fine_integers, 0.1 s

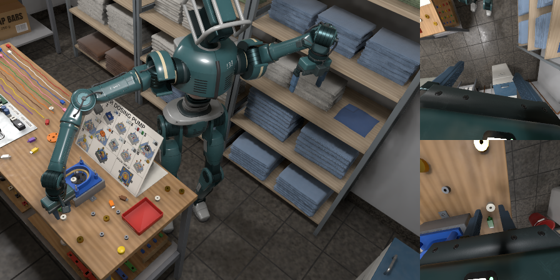R 335 -689 910, 0 0 -100, 43 -90 0, 38. L 397 232 1390, 0 0 -100, 0 100 0, 110. Base. Camera 1213 -626 2206, -59 36 -72, 40 91 12
33469,-68926,90960,-30627,-6898,9,3754,39722,23244,139002,21,-31401,19,11000,0,0,0

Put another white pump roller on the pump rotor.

33345,-68995,89160,-30623,-6930,18,3754,39730,23232,138998,19,-31399,14,11000,-7,-7,0
